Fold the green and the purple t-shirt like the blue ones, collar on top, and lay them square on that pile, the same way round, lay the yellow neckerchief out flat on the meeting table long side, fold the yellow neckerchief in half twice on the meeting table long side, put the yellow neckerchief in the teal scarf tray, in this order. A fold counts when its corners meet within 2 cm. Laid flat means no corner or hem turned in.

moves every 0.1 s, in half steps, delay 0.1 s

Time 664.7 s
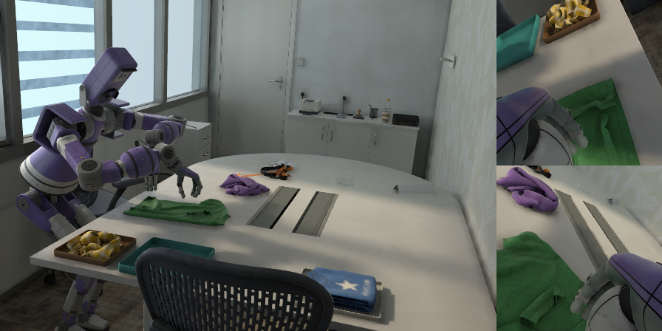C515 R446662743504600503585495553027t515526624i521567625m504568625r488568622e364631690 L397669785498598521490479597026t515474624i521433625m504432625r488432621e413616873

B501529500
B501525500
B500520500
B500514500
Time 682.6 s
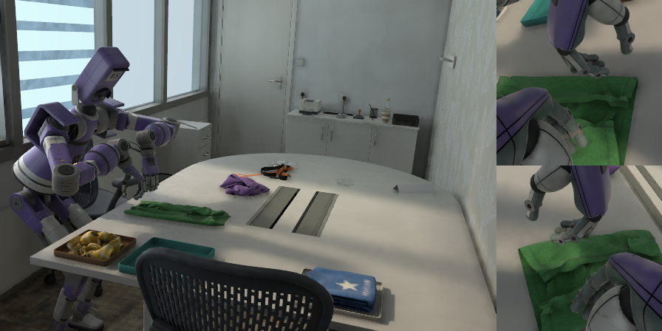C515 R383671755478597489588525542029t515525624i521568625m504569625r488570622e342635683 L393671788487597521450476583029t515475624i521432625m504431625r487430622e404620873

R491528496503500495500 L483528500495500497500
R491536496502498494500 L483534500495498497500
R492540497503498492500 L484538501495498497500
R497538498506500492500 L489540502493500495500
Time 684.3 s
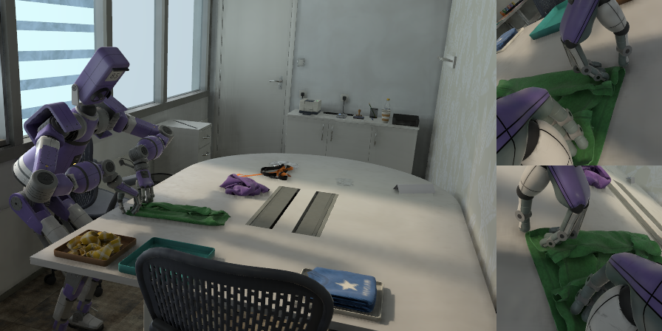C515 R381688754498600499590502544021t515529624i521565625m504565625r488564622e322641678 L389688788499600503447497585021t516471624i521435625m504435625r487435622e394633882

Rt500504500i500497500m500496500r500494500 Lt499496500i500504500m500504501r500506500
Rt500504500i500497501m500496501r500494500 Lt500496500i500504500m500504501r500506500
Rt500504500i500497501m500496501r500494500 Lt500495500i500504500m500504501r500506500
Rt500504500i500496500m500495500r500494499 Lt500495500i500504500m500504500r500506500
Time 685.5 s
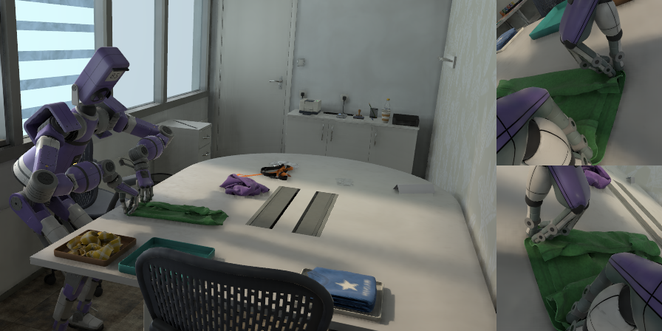C515 R381688754498600499590502544000t515537626i521553626m504551626r487547622e322641678 L389688788499600503448497585000t515459626i522450625m504450625r487453621e394633881

R508486496497500508500t503530488i499484494m501491496 L513484499507500505500t503473489i498514494m501509497
R517470497495500511500 L523468495510500507500e527468480
R526456498494500513500 L531456490511500508500e534458473
R531448498494500513500t503521491i494491496 L537448489510498507500t504477490i497516493m501508496
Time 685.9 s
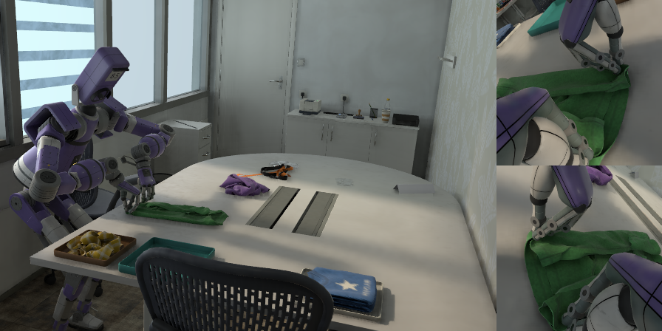C515 R382685753493600497590508544000t514546623i526546624m504549625r487547622e326640679 L391685788496600507448492585000t513453624i522450626m504452625r487453621e397629880

R533446494497502508500t502516493 L539446491507498505500t504477490
R536448491 L540448492
R537450489500502500500i497490495e530472502 L540450492500498500500t502504500i499500500m501497500r500496500
R541450490t501492502i499504501m500501500r500504500e534470504 L542452493
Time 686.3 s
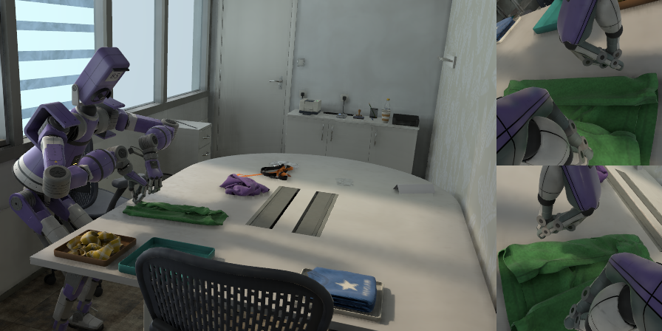C515 R388675752487599495589514543000t514551622i522546624m504549626r487547622e336636680 L398675786492599512447486584000t513452624i522449626m503452625r487453621e402621876

R544452490500502500500 L545452492500498500500
R546454491500502500500t502498501i498501500m501499499 L544454490t501494498i499506498m500501500
R546454491500502500500t503508497i498495498m501496498 L546454486501498498500t502487495i499509496m500503498
R547454489500504500500t504509496i499494497m501495497 L548454487501496498500t502488496m500503499
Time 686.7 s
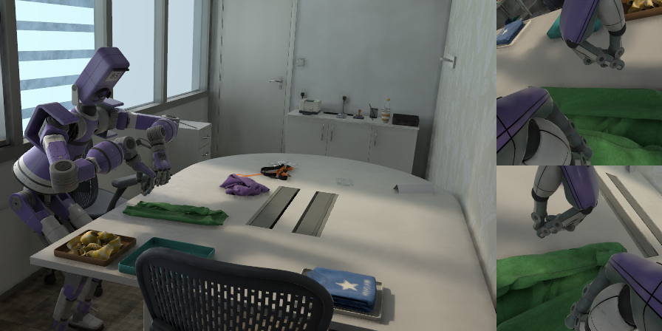C515 R399663750487599495590514541000t513550622i521547624m504551626r487550622e343630681 L409663784492599512446486583000t514456624i521448626m504450625r487449621e404615874

R547456489499506502500t503506498i499495498m501495498 L547456489500494500500t502489496
R550454489t503506497 L549454490502494501500t503485494i498510496m500503498
R551452490499504502500t503508497i499495498m501495498 L549454490502496501500t503487495i498509496e511470481
R554452487499506502500t503505498i499496498m501496498 L551454490502496501500
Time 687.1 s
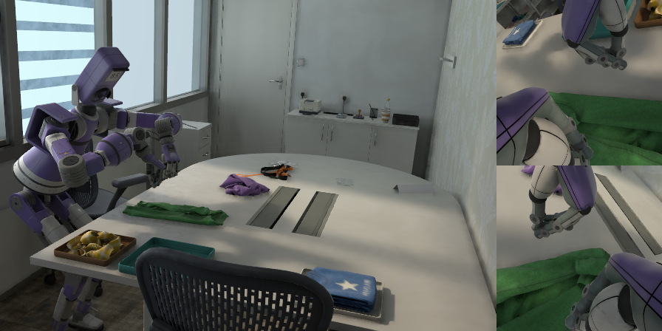C515 R409653747486599495591515539000t513551622i521547624m504551626r487551622e350626684 L419653781491599512443485581000t514454624i521448626m504451625r487449621e406611870

R552456488499506502500t503506498i499496498m501495498 L551458490502494501500t503486494i499511496
R552462488500506500500 L555462488502494501500t503484493i499512495m501504498
R554468489498506499500t503507497i499495498m500495497 L556470486502494501500t503485494i499512495
R554482487497506500500t503506497i499496498 L555482485502494501500t503487494
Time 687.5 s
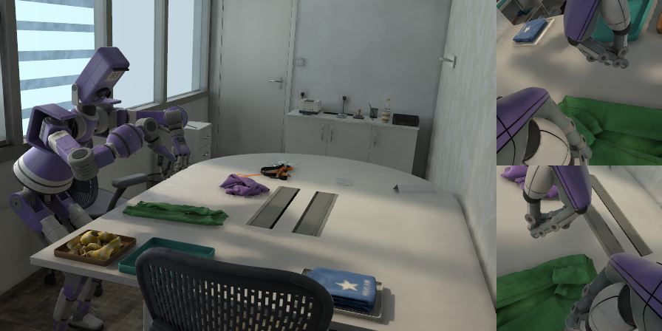C515 R421643745484599495592516535000t513551622i521547624m504551626r487551622e358620688 L430644779489599513440483578000t513454623i520448626m503450625r487449621e409605865

R554496487499506502500 L554494487503494500500t504485494
R555508488499506502500t504508497i499494498 L555506488503494500500
R560516488499506502500t504511495i499492497m501494497 L560516488500494500500t504484493i500512495
R561526489499506502500t504508496i499494497m501495497 L560526488500494500500t503485494e509502467
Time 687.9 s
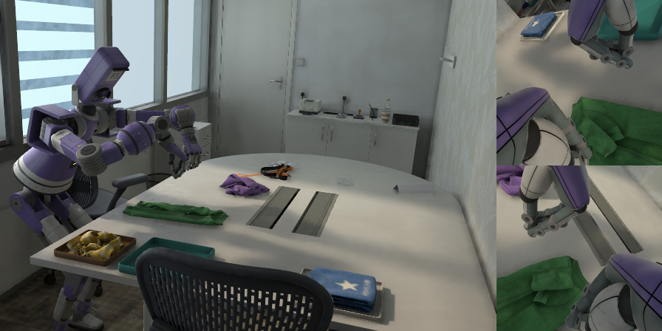C515 R433642742482598495594518530000t513551621i521547624m503551625r487551622e364617693 L443642776488598515437481575000t513454623i520448626m504450625r487449621e411604857

R561534489499508502500t503504498i499497498m501496498e524498529 L562532488503492500500t503485494
R558538487499508502500t504507497i498495498m502495498 L559534486503492500500
R554538487498506499500t504513494i498492496m502493497 L554536487502494501500t503486494i498511496
R549540490498504499500t504512495m501493497 L548540487500496500500t503487494
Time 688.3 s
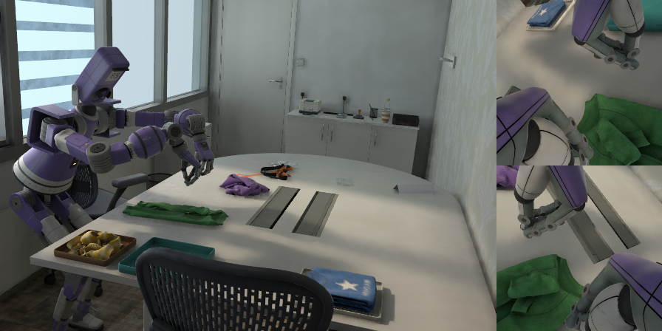C515 R444647739480598495594521526000t513551621i521547624m503551625r487551622e370617700 L454647773486598515434479572000t514453623i522449626m504450625r487449621e413606849

R546540491500504500500t504511495i499493497m501493497 L545542488500496497500t503488495i498510496
R546544491500504500500 L544546490500496497500t502490496i498509496m500503499
R544550490500504497500t504509496m501494497 L540548492500496500500t502488495i498510496m500504498
R536548491t504508496i499494497 L533546494
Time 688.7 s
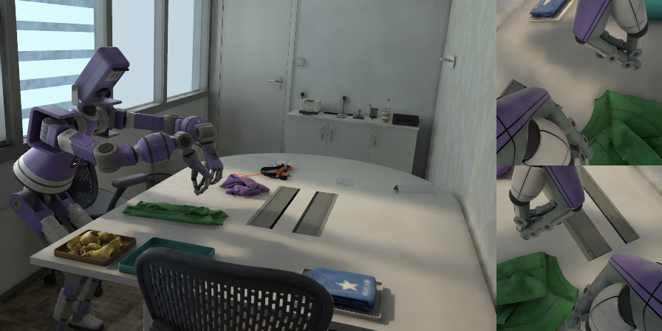C515 R456657737479598496595522522000t513551621i521547624m504552626r487551622e375618708 L466657770485598515431479570000t514453623i522448626m504450625r487449621e413610841

R526540494498502499500t504508497 L529540494500498497500t503488495m501504498
R518526498t504509496i499494497 L520526497500498497500t503489495i498509496
Rt504511495i499493497m501493497
L501502498t503487495i498511496
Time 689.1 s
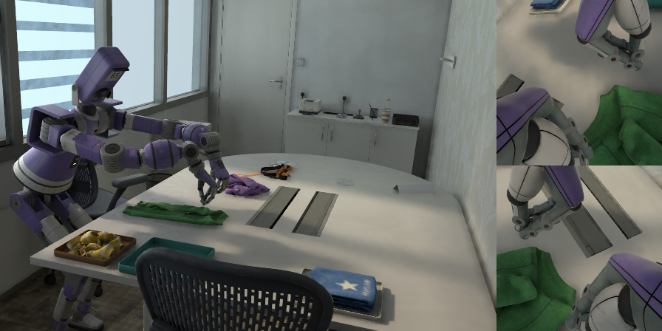C515 R462665735479598496595522521000t512551621i521547624m503552625r487551622e378620714 L472666769485598515430479568000t514454623i522448626m504450625r487449621e413613834

Rm502494497 Lt503482492i499513494m501505497
Rt504508496i499494497 L500500500t503484494i499513495m501505498
Rt504509496 Lt503487495i498511496m500504498
R500500500t504512495i499492497m501493497 Lt503486495i497511496
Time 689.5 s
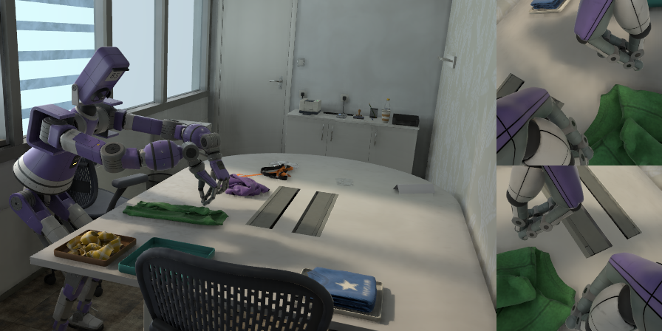C515 R462666735479598495596521521000t512551621i521547624m503552625r487551622e378620714 L472666769485598515430479568000t514453623i522449626m504450625r487449621e413614834

Rt505514493i499491496m501492496 L502498501t502492497i498508497m500503499
Rt504511495i499493497m501493497 Lt502496498i500506497m500502499
Rt504508497i499495498 Lt502497499i500505498m500501499
Rt504510496i499494497 Lt503491496i499509496m501503498
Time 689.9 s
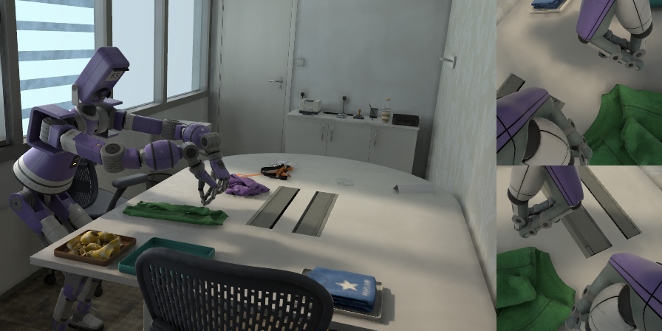C515 R462666735480598495596521521000t513551621i521547624m504552626r487551622e378620714 L473666769485598515430479568000t514454624i521448626m504450625r487449621e413613834

Rt504508496 Lt503484493i498512495m501505497
Rt504507497i499495498m500494498 Lt503483493i498513495
Rt504510496i499493497m501493497 Lt504482492i499514494m500506497
Rm501493497 Lt504484494i499513495m501505498
Rt504506498i499496498m501495498 Lt503488495i498511496m501504498
Lt503490496i497509496
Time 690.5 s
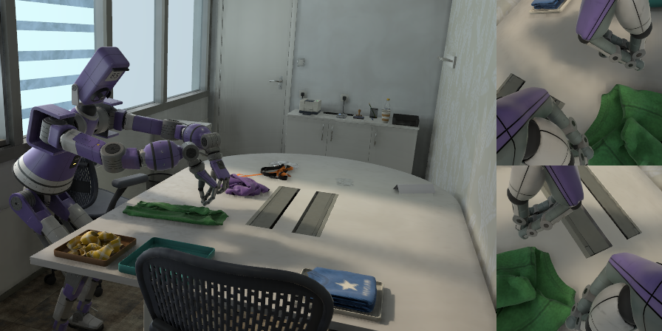C515 R462666735479598495596521521000t512551622i521547624m504552626r487551622e378620714 L472666769485598515430479568000t514452623i522448626m504450625r487449621e413613834

Lt502493497i499509496m500503498
Rm501494497 Lt503491496m500504498
Lt503487494i499512495m500505497
Rt504506497 Lt503484493i498513495m501506497
Rt504507497i500495498 Lt504483492i498514494
Rt504508497i500494498 Lt504484493
Rt504509496i499494497m501494497 Lt503485493i499513494
Rt503506498i499495498
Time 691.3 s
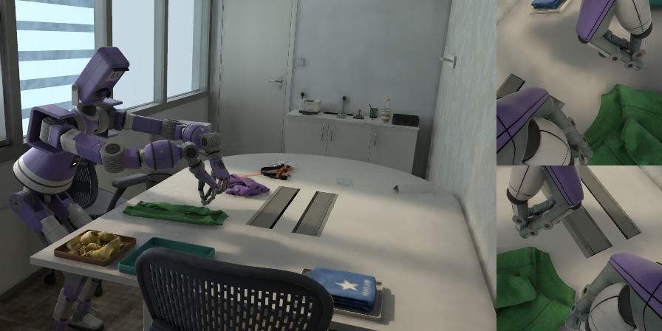C515 R462666735479598495596521521000t513551622i522547624m503552626r487551622e378620714 L472666769485598515430479568000t514452623i521448626m504450625r487449621e413613834

Rt503505498i499496498m501495498 Lt503484493i498513495
Rt504507497i499495498m501494497 Lt503483492i497513495
Rt503506497i499496498 Lt503484493
Rt503507497i499495498 Lt503488495i497511496m500505498
Rt504508496
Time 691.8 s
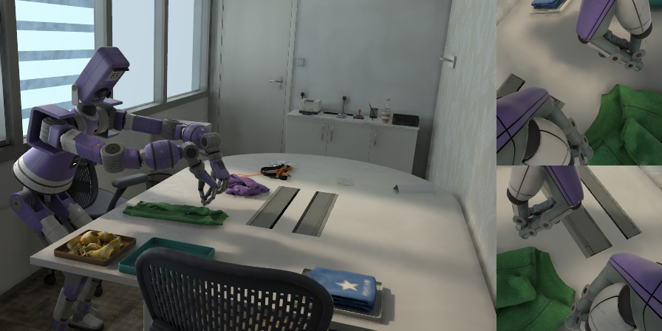C515 R462666735479598495596521521000t513551621i522547624m504552626r487551622e378620714 L472666769485598515430479568000t514452623i522448626m504450625r487449621e413613834

Rt504509496i498494497 Lt502491497i498509496m500504498
Lt502495498i499507497m500502498
Rt504510496 Lt503494498
Rt504511495i499493497m501493497 Lt503489496i499510496m501504498
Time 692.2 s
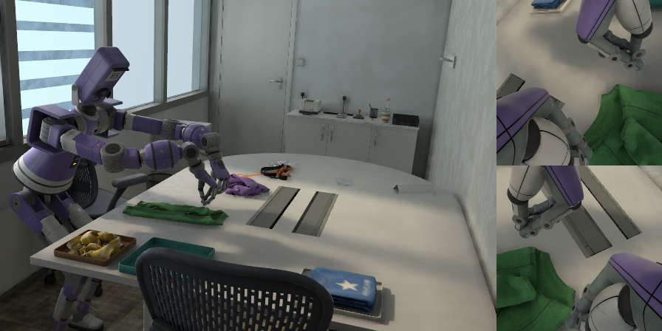C515 R462666735479598495596521521000t512551621i521547624m503552626r487551622e378620714 L472666769485598515430479568000t513453623i521447626m503449625r487449621e413613834

Lt504485493i499513494m501506497
Lt504486494i499513495
Rt504509496i499494497m501493497 Lm501506497
Lt504486494
Lt503488495i498511495
Rt504510495i499493497 Lt503489495m500505497
Lt503488495
Rt504511495 Lt504486494i498513495m500506497
Lt504485493i498514494m501506497
Lt504486494i499513495
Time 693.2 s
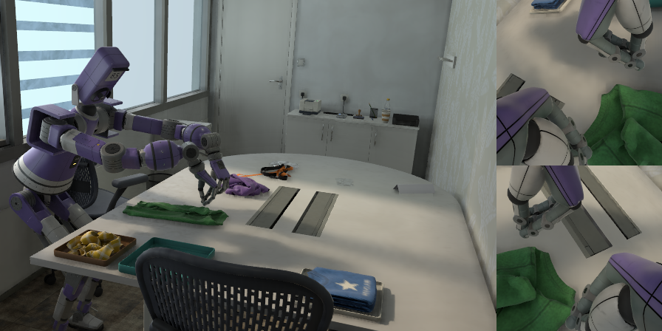C515 R462666735479598495596521521000t512551621i521546624m503552626r487551622e378620714 L472666769485598515430479568000t513451622i521447626m503449625r487449621e413613834

Rt504510496 Lt504487495m501505498
Ri499494497 Lm501506497
Lt503489496i498511496m501505498
Rt504509496 Lt503492497i498509497
Lt503493497m500504498
Rt504510496 Lt502497498i499507497m500503498
